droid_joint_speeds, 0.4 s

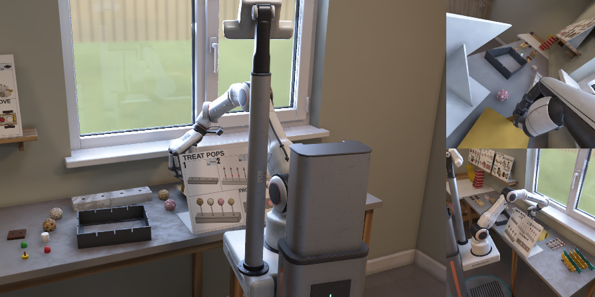R joints -10 40 75 15 84 -133, 650 235 111, 0 0 -100, -21 98 0, 0, tips 21 56 176, 31 73 179, 11 74 176, -14 58 81, -31 59 74. Torso joints 481. Base. Camera -1197 548 832, 92 -24 -30, -25 -97 2

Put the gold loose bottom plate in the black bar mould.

[-0.01, -0.01, 0.00, -0.02, 0.00, 0.02, 1.00, 0.003, 0.001, -0.001, 0.000, 0.000, 0.000, 0.000, 0.000, 0.000, 0.001, 0.004, -0.005, 0.000, 0.001, -0.004, 0.000, 0.000, 0.000, 0.000]
